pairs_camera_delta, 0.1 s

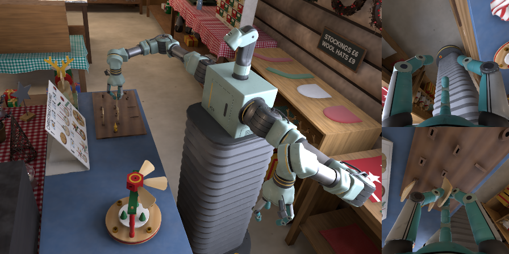R -416 -169 1732, -10 80 59, 95 -10 29, 0, tips 0 -11 146, 5 4 146, -6 4 145. L 242 273 956, -12 80 59, -92 14 -37, 55, tips 0 36 147, 31 -18 147, -30 -18 147. Base. Camera 1066, 10 -80 -59

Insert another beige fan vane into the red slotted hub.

R: position x=+32 y=-8 z=-28 rotation rx=-3.5 ry=-5.9 rz=-6.8 grip=+6 thumb thumb_x=+0 thumb_y=+16 thumb_z=-9 index index_x=-18 index_y=-11 index_z=-14 middle middle_x=+18 middle_y=-11 middle_z=-13 | L: position x=+0 y=+0 z=+0 grip=-1 thumb thumb_x=+0 thumb_y=+1 thumb_z=-1 index index_x=-1 index_y=+0 index_z=-1 middle middle_x=+0 middle_y=+0 middle_z=-1 | base forward=+0 left=+0 turn_left=+0.0
